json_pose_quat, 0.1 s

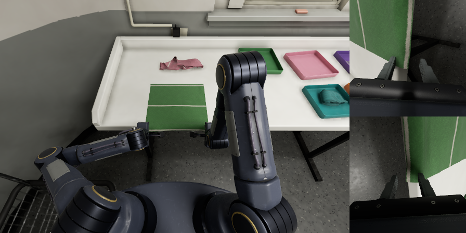R 454 -164 -4, 60 0 -80, 80 -1 60, 44. L 456 145 -4, 60 0 -80, -80 0 -60, 51. Base. Head 0 56. Camera 43 1 749, 56 0 -83, 0 -100 0
{"right": {"position": [0.454, -0.164, -0.004], "rotation": [0.223, 0.673, 0.668, 0.225], "gripper": 0.044}, "left": {"position": [0.456, 0.145, -0.004], "rotation": [0.225, -0.668, 0.672, -0.225], "gripper": 0.051}, "base": [0.000, 0.000, 0.000], "head": [0.001, 0.979]}

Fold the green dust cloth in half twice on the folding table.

{"right": {"position": [0.460, -0.164, 0.000], "rotation": [0.240, 0.667, 0.662, 0.242], "gripper": 0.036}, "left": {"position": [0.462, 0.146, -0.001], "rotation": [0.239, -0.664, 0.667, -0.239], "gripper": 0.045}, "head": [0.000, 0.979]}
